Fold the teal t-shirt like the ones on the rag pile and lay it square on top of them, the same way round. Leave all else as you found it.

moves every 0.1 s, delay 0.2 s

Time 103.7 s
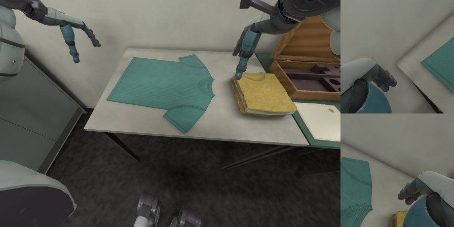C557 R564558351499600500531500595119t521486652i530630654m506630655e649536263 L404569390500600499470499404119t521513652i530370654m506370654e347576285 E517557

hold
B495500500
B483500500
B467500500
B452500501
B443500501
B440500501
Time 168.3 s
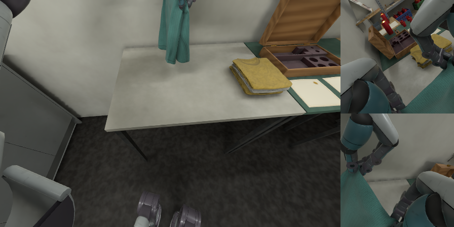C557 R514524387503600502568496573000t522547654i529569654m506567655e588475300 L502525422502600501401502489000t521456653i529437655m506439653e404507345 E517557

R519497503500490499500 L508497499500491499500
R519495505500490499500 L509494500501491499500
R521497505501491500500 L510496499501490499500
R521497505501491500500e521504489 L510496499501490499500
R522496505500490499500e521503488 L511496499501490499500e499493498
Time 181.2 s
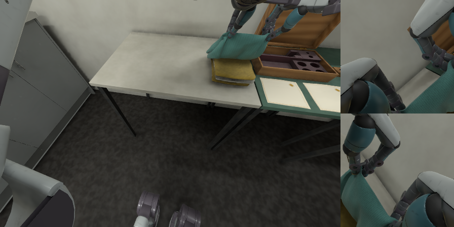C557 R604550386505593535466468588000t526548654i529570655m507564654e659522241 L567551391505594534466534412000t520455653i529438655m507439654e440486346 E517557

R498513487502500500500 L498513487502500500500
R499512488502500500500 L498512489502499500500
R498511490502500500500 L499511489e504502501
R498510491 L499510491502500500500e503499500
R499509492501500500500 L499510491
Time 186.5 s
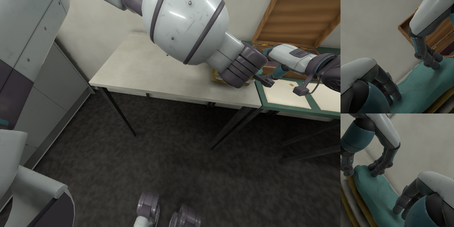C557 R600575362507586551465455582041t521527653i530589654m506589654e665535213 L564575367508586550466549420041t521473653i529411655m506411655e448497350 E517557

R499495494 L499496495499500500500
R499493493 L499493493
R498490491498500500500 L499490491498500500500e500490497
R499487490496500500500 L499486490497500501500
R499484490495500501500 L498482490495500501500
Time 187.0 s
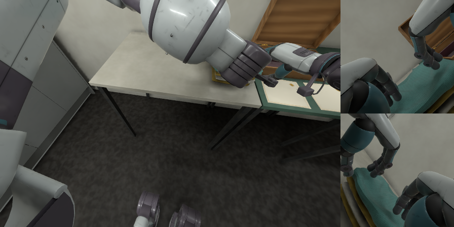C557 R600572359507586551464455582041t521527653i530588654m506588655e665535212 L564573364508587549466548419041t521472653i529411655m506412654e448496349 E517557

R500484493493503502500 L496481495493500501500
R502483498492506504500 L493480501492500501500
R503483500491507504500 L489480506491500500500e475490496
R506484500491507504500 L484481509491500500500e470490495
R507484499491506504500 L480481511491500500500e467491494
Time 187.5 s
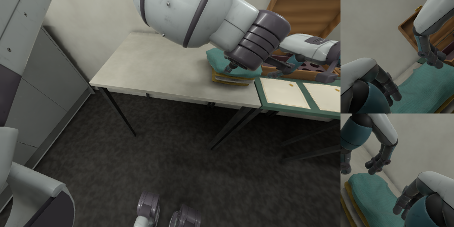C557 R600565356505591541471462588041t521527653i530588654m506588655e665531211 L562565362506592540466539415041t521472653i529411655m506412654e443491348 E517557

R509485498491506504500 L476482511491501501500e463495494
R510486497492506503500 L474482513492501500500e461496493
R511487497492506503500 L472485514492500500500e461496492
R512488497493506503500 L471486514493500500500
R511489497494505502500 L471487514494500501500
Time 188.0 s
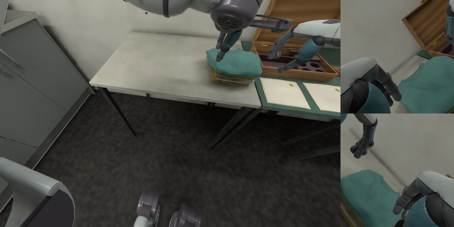C557 R604557354503596526483474595041t521527653i530588654m506588655e665527215 L550556367506597525465526410041t521472653i529411655m506412654e426488345 E517557

R511491497495504502500 L473488513495500501500
R509492497495504502500 L475490512495500500500e472500491
R509494497496503501500e500493500 L478492510496500500500e476503493
R507495498497502501500 L481494509497500500500e479509496
R505496498498502501500 L486496506498500500500e486515500
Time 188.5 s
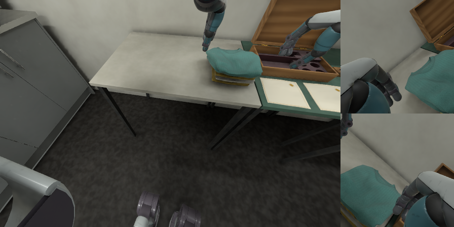C557 R609552352500599517492483598041t521527653i530588654m506588655e665524216 L537550373506599516465517408041t521472653i529411655m506412654e410487341 E517557

R504498499 L491498504e490514501
L496500502
R501500500499500500500
hold
R500500500
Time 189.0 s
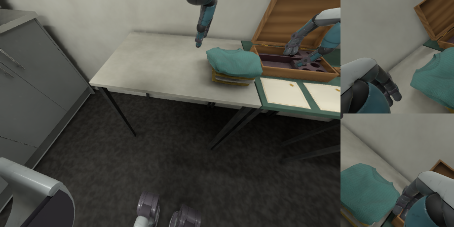C557 R611551351499599514494486599041t521527653i530588654m506588655e665523215 L531549375505599513465514408041t521472653i529411655m506412654e402493340 E517557

L500500500
R499501506t500497500i500503500m500504500 L505501504499500501500t500503500i500497500m500496500
R497502517499499500500t500495500i500505500m500505500 L513503510498501501500t500505500i500496500m500495500
R495504527498498500500 L520506517498501501500
R494505533498498500500 L524507521498502501500
R494505535498498500500t500499500 L526507521497502500500e526502509
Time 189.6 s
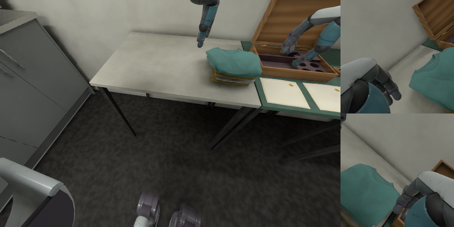C557 R611551355499599513493487599047t521524653i530592655m506592655e664523219 L535549378504599512464512408047t521475653i529408655m506408655e405493342 E517557

R494505535498498499500 L526507520497502500500
R493506535497498499500 L526508521498502500500
R493507536497498500500e488496537 L526509522498502501500
R493507537498498500500 L526510523497502501500
R494507536498498499500 L526510522497502500500
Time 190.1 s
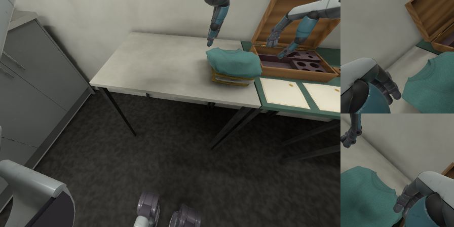C557 R607555372499600507489493599050t521522653i530593655m506593655e660523238 L548554388503600506461507408050t521477653i529407655m506407655e418495346 E517557

R494509533497498500500 L524510521497502500500e527507506
R495508532497498500500 L522510520497503501500e526506505
R496509530498498499500 L520510519497503501500e524506504
R497508528498498499500 L518511518497503500500
R497511524497497500500e486500524 L515512517497502500500
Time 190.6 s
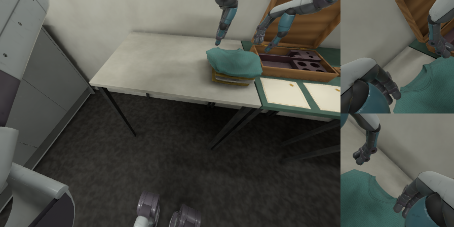C557 R604559389498600501485499599050t521522653i530593655m506593655e653522256 L560559398500600499457500410050t521477653i529407655m506407655e433499349 E517557

R498509522497497500500 L513511516497502501500
R499510518498498500500 L510511513498502501500
R500510514498499499500 L507512511498502500500
R501510511499499499500 L505512510499501500500
R500510510 L504511509
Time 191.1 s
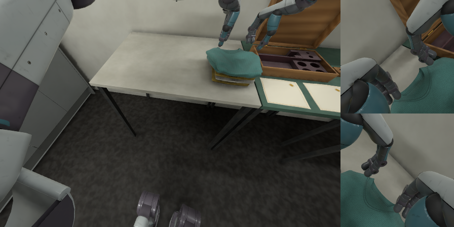C557 R603564400498600496481504598050t521522653i530593655m506593655e646522268 L567565406498600494453494412050t521477653i529407655m506407655e443503351 E517557

R502511508 L502512508500500500500
R502511508 L502511507
R501510507500500500500 L501510506
R500510505 L500509505
R500509503 L499509504
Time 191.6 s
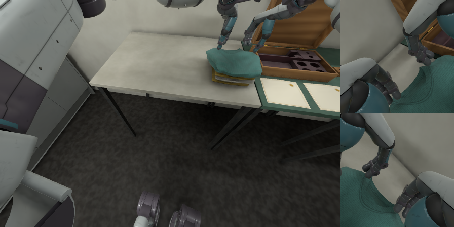C557 R604569405499600495480505598050t521522653i530593655m506593655e643525273 L568570410498600493452493412050t521477653i529407655m506407655e447508352 E517557

R501509501 L499508503
R501506501 L499506502
L499503501
hold
R499500500
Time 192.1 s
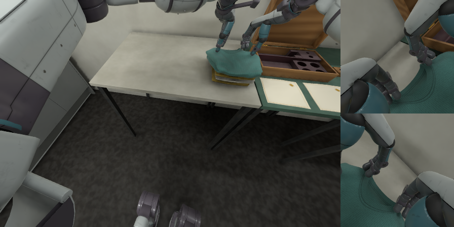C557 R604573406499600495480505598050t521522653i530593655m506593655e642527274 L568574412498600493452493412050t521477653i529407655m506407655e447511353 E517557

hold
hold
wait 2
R500502500 L500502500e502497500
R500505500 L500505500
R500507500e500500500 L500506500
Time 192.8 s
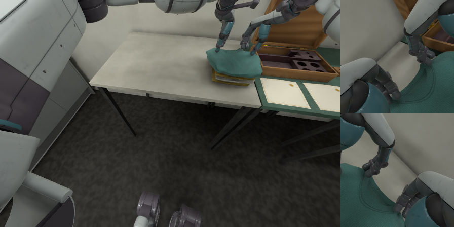C557 R604573406499600495480505598050t521522653i530593655m506593655e642527274 L568574412498600493452493412050t521477653i529407655m506407655e447511353 E517557

R501506500 L500507500
R500505500 L500506500
R500506499 L500507500
R500507500 L500506500
R501506500 L500506500
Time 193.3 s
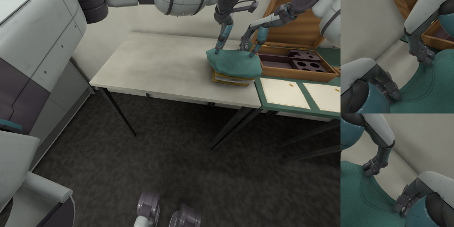C557 R604576406499600495480505598050t521522653i530593655m506593655e642528274 L568577412498600493452493412050t521477653i529407655m506407655e447511353 E517557

R500504500 L500504500
R500502500
hold
Li501499500
hold
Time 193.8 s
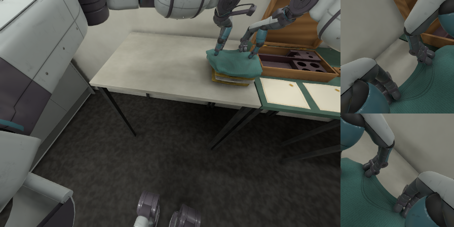C557 R604578406499600495480505598050t521523653i530593654m506593655e642529274 L568579412499600493452493412050t521477653i529407655m506407654e447512353 E517557

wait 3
R500501501496500501500 L500501501496500501500
R500500502493500501500t501500500 L500500502493500501500
R500500502494500501500 L501501502494500501500i500500499m500499500
L501501501497500500500
hold
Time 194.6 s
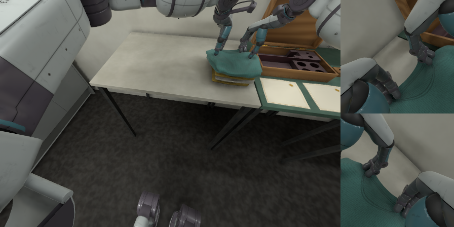C557 R604578406498599489480511597050t521523653i530593654m506593655e640529276 L568579412498599487453488413050t521477653i530407655m506407654e448513353 E517557

L500501499i499500500
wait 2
Ri500500501 Li500500501
hold
Rt500500499
Li500501500
hold
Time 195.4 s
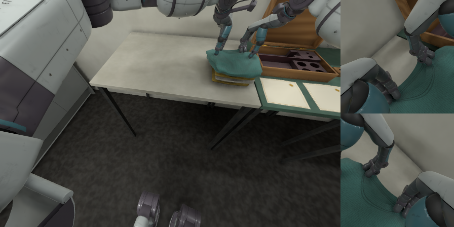C557 R604578406498599488480511597050t522523653i530593655m506593655e640528277 L568579412498599486453487413051t521477653i529407655m506407654e449514353 E517557

Rt500503500i500494499m500496500 Lt500497500i500504500m500503500
Rt500504501i500492499m500495500 Lt500495500i500505500m500504500
Rm500495500 Li500505500m500505500
Rt500504501i500495500m500495500 Lt500496500i500506500m500504500
Rt500504500i500495500m500495500 Lt500496500i500506500m500504500
Rt500505500i500495500m500495500 Li500506500m500504500
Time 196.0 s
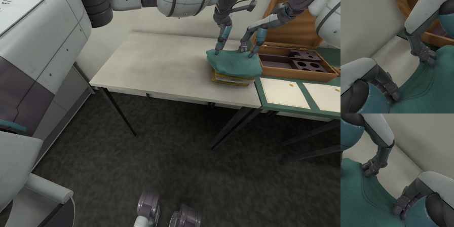C557 R604578406498599488480511597041t522526653i530586655m506588655e640528277 L568579412498599486453487413042t521473653i529411655m506411654e449514353 E517557

Rt500506500i500494500m500495500 Lt500496500i500506500m500504500
Ri500494500m500495500 Lt500496500i500507499m500504500
Rt500506500i500494500m500495500 Lt500496500i500507499m500504500
Rt499506500i500494500m500495500 Lt500496500i500507500m500504500
Rt499507500i500493500m500495500 Lt500495500m500504500
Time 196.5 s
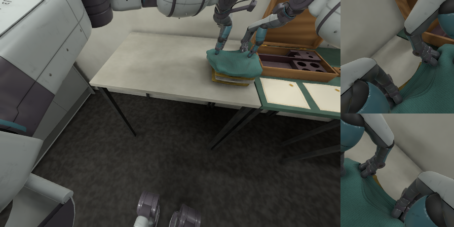C557 R604578406498599488480511597029t522531654i530580655m506581655e640528277 L568579412498599486453487413031t522468653i529419655m506416654e449514353 E517557

Rt500507500i500493500m500495500 Lt500495500i500505500m500504500
Rt500508499i500492499m500494500 Lt500495500i500507499m500504500
Rt500509499i500492499m500494500 Lt500495500i500507499m500505500
Rt500509499i500492499m500494499 Lt500495500i500506500m500505500
Rt500503499i500492499m500494499 Lt499494500i500505500m500505500
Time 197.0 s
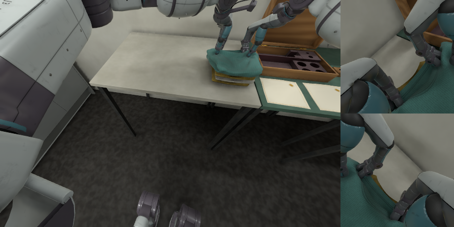C557 R604578406498599488480511597015t522538654i530572655m506573655e640528277 L568579412498599486453486413018t522463654i530427655m506422654e449514353 E517557

Ri500497499m500493499 Lt499494500i500506500m500505500
Lt499493499i500507499m500505500
Rm500494499 Lt500492499i500508499m500506500
Rm500493499 Lt500492499i500508498m500506499
Rm500496499 Lt500497499i500503499m500507499
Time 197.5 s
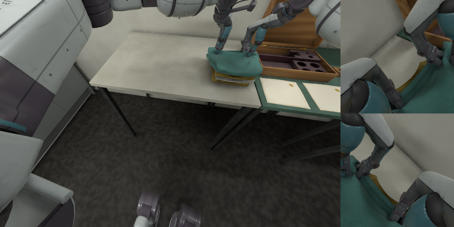C557 R604578406498599488480511597010t522538654i530569655m506567655e640528277 L568579412498599486453486413007t522458654i530433656m506428655e449514353 E517557

Rt500516496i499490497m501495497 Lm500507499
Rt502528491i499482493m501492495 Lm500506499
Rt503536486i499477490m501489493 Lt499497499m500507499
Lt500490497i500507498m500503498
Rm501489494 Lt501478493i499514495m500506496
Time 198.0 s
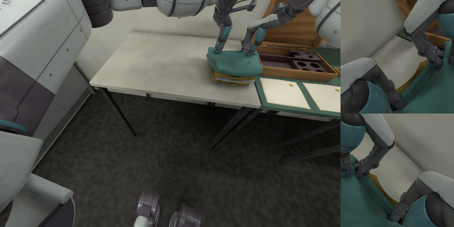C557 R604578406498599488480511597006t522540654i530567655m506565655e640528277 L568579412498599486453486413004t522458654i530434655m506433656e449514353 E517557

Lt503467488i499522491m501510494
Rt504534487 Lt503466486i498523489m501511494
Rm501488494
Ri503479491 Lt505467486i502524489
hold
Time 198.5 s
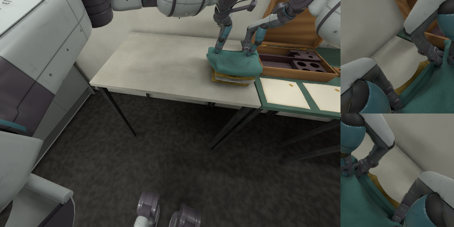C557 R604578406498599488480511597004t521541653i526566654m506565655e640528277 L568579412498599486452486413000t521455653i526434655m506436654e449514353 E517557

Lt502467486i496523490
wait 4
Lt503466486
hold
hold
Li497524489m501509496
hold
Li497524489
hold
hold
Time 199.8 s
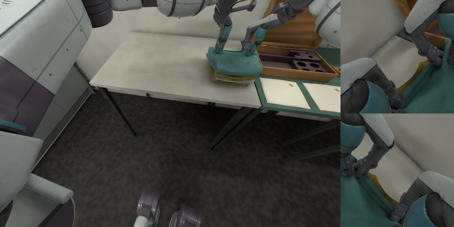C557 R604578406498599488480511597004t522541654i529566655m506566655e640528277 L568579412498599486453486413000t523455654i531435656m506438654e449514353 E517557

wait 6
R500498499 L500498499
R500494498 L500493498501500500500
R500490497 L500489497
R500486496501500500500m500487494 L499486496501500500500
R499483495502500500500 L499484495501500500500e496489498
R499482494 L499482494502500500500e496487498
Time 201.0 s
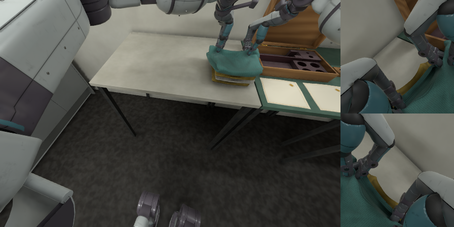C557 R604575405498599488480511597004t522541653i529566655m506566655e640527277 L568576411498599487452487413000t523455654i531435656m507438654e448512353 E517557

R499481494501500500500t503534486i499478490 L500481494e497488498
R499482494501500500500e504490494 L499481494501500500500e496489498
R499481495502500500500 L499481495501500500500
R500479495 L499479494502500500500
R500481494501500500500 L499482493
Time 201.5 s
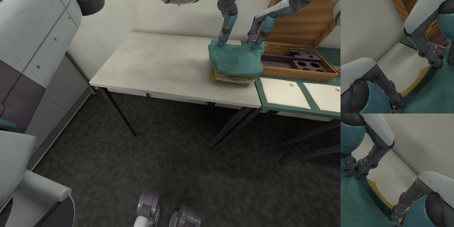C557 R603566403498600491480508598004t523541654i532565655m505565655e642524273 L567567408498599489453490413000t523455654i531435656m507438654e446507352 E517557

R499482494501500500500 L499482495501500500500
R499484495502500500500 L499483496501500500500
R499485496 L499485496
R500487496 L499487496501500500500e496490497
R500490497 L500491497
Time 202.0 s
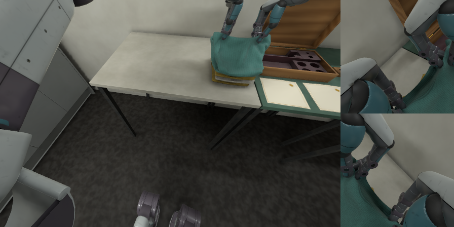C557 R603557400498600494480505598004t523541654i532565655m505565655e644520270 L567558406498600492453492412000t523455654i531435656m507438654e445502351 E517557

R500495498500500499500 L500494498
hold
hold
hold
hold
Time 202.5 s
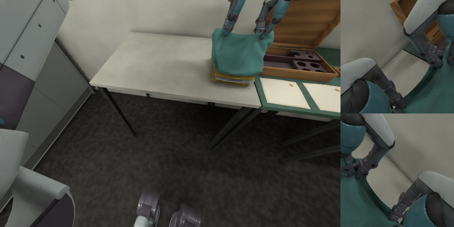C557 R603553399499600495480505598004t523541654i532565655m505565655e645519270 L567554404498600493453493412000t523455654i531435656m507438654e444499350 E517557

hold
hold
hold
hold
hold
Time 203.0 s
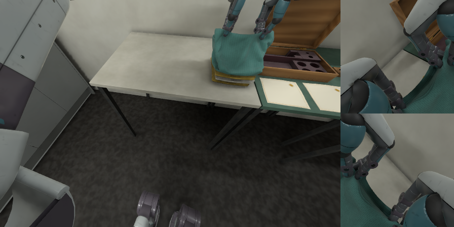C557 R603553399499600495480505598004t523541654i532565655m505565655e645519270 L567554404498600493453493412000t523455654i531435656m507438654e444499350 E517557

hold
hold
hold
hold
hold
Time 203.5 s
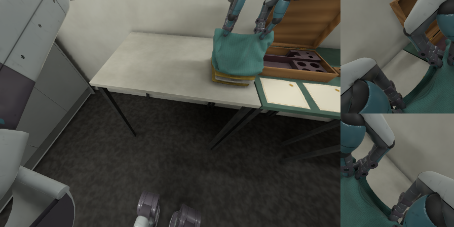C557 R603553399499600495480505598004t523541654i532565655m505565655e645519270 L567554404498600493453493412000t523455654i531435656m507438654e444499350 E517557

R500496497 L500496497501500499500
R500492494501499501500 L499492494
R500487491e505492491 L499487491502500500500
R500486490501500500500e505493491 L499486490
R499484489502500499500e505492491 L499485489502501500500
R499485489 L498484489
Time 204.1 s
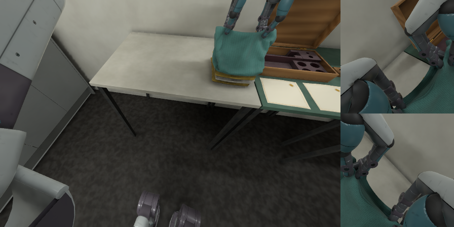C557 R603550397498600496479504598004t523541654i532565655m505565655e646518268 L567551402499600495453495412000t523454654i531435656m507438654e443498350 E517557

R498481489502500500500 L498482488502500499500
R497482487502500500500 L497483487
R497482487 L496482488501500500500
R497482487501500500500 L496481488502500500500e495486495
R496483488501500500500 L497482487
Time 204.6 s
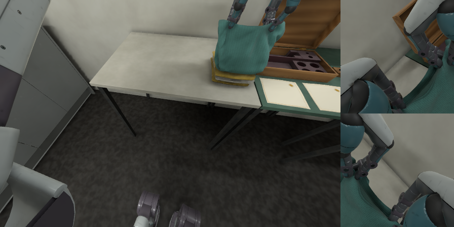C557 R602541391499600499480500598004t523541654i532565655m505565655e648515263 L566543396500600498452498412000t523454654i531435656m507438654e440493348 E517557

R496484488501500500500 L496484487501500500500
R496485488501500500500e504493492 L496485488
R496488488e503492491 L495488489
R494491489 L494490490
R493493491500500500500 L493492491
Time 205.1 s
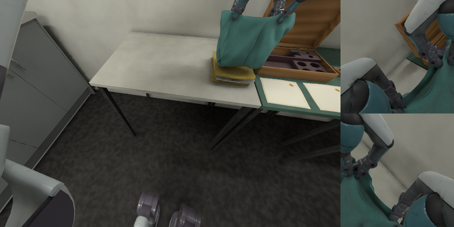C557 R600534385499600502480498598004t523541654i532565655m505565655e651512258 L564535391500600500452500412000t523454654i531435656m507438654e437488346 E517557

R490492493 L490493493501501500500
R488493493500501500500 L487494495
R484493494500502500500 L483494497500502501500e484497497
R480494496 L481494498499502501500e481497496
R478494498499502500500 L479494500499502500500e478499496
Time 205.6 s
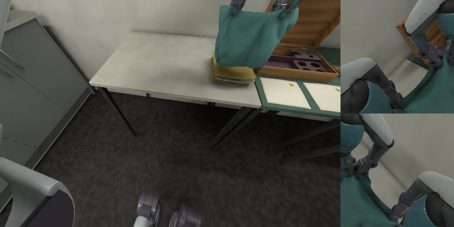C557 R595529380499600502481498598004t523541654i532565655m505565655e651509256 L559530386500600501451501413000t523454654i531435656m507438654e432485345 E517557

R477496499499502500500 L476495502500502500500e477503497
R475495501500503500500 L475495504500503500500e476502496
R474497501 L474496505500503500500
R474497501500502500500 L475497505500503500500
R474497502500503500500 L475498505
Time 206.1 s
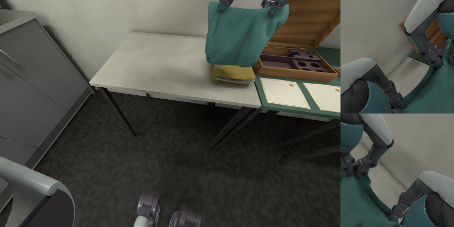C557 R584526380499600502485498599004t523541654i532565655m505565655e649506259 L548528387500600501447501415000t523454654i531435656m507438654e421486343 E517557

R475497503500503500500 L475498507499502500500
R476498503500502500500e490491512 L476498507499503500500e480504495
R478499503500502500500 L478499506
R480499503500502500500 L480499505500502501500
R483500503500502500500 L483499505500502501500
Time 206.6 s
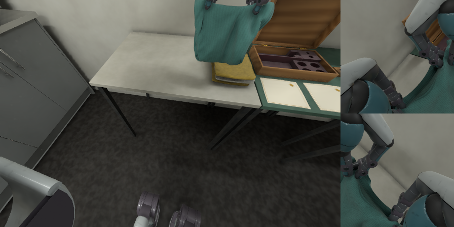C557 R571525381499600502489498599004t523541654i532565655m505565655e644503266 L535526390500600500444500417000t523454654i531435656m507438654e409489341 E517557

R486500503 L486500505
R491500502 L491500503500501500500
R497500500
hold
hold
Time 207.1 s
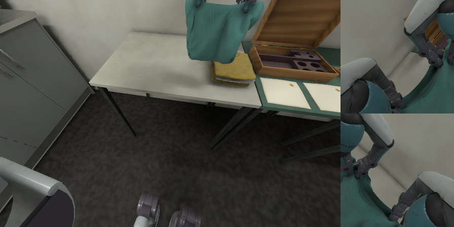C557 R564525382499600502491498600004t523541654i532565655m505565655e640501270 L528526392500600500442500419000t523454654i531435656m507438654e403491339 E517557

hold
hold
hold
L500500500
B500502501
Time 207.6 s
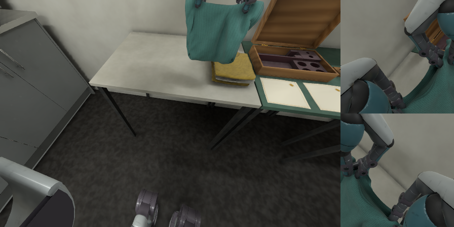C557 R563525382499600502491498600004t523541654i532565655m505565655e640501270 L528526392500600500442500419000t523454654i531435656m507438654e403491339 E517557

B500507504
B500514508
B500521513
R496500501500501499500 B500527517
B499532520
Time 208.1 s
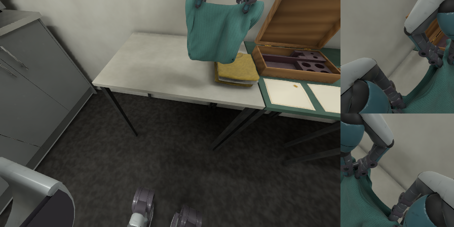C557 R563525382499600502491498600004t523541654i532565655m505565655e641501270 L528526392499600500442500419000t523454654i531435656m507438654e403491340 E517557

B499535522
B499536522
B499535522
B499533520
B500529518
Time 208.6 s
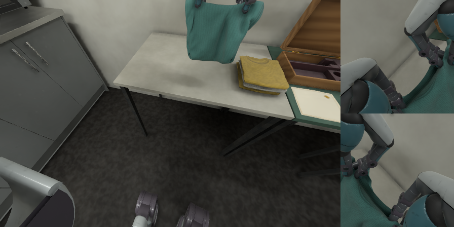C557 R563525382500600502492498600004t523541654i532565655m505565655e643501269 L528526392500600500442500419000t523454654i531435656m507438654e406491340 E517557

B500523515
B500516511
B500509506
hold
hold
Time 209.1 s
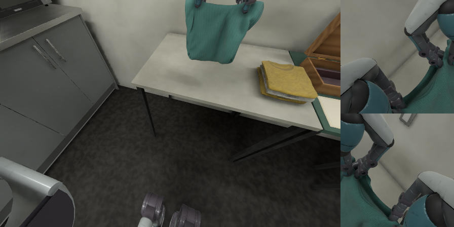C557 R563525382500600502492498600004t523541654i532565655m505565655e641501270 L528526392500600500442500419000t523454654i531435656m507438654e404491339 E517557

hold
hold
hold
hold
hold
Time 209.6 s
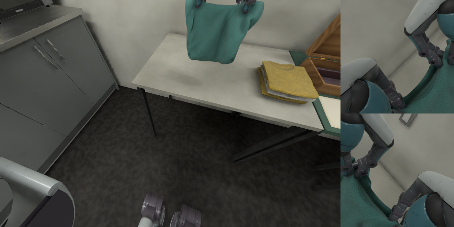C557 R563525382500600502492498600004t523541654i532565655m505565655e640501271 L528526392500600500442500419000t523454654i531435656m507438654e403491340 E517557

hold
hold
hold
hold
R500504500 L500505500
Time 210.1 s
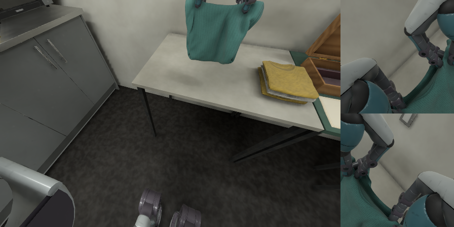C557 R563525382500600502492498600004t523541654i532565655m505565655e640501271 L528526392500600500442500419000t523454654i531435656m507438654e403491340 E517557

R500509500 L500509500
R500514499500501500500 L500514500
R500515500 L499515501
R500516500 L499517501500501500500
R499517500 L500517500
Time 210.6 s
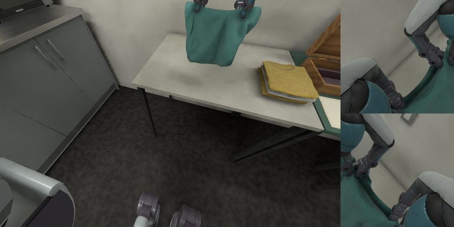C557 R563529382500600502493498600004t523541654i532565655m505565655e641503271 L528530392500600500442500419000t523454654i531435656m507438654e402492340 E517557

R499519499 L500518500e497507501
R500519499e502505499 L499519500e497504500
R500519500500501500500 L499519501
R499518500 L499519500
R498520500 L498520501500501500500
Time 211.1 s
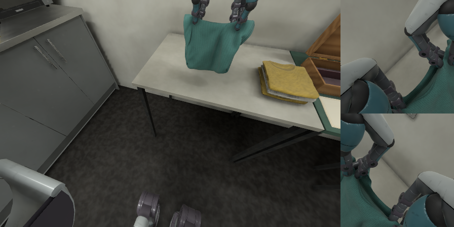C557 R563538382500600502493498600004t523541654i532565655m505565655e642507270 L528539392500600500441500419000t523454654i531435656m507438654e401496341 E517557

R499520500 L498520501
R499519500 L499519501
R499517501 L499517501
R499516504e499506503 L500516504
R501515508e498504504 L501515508e502504502
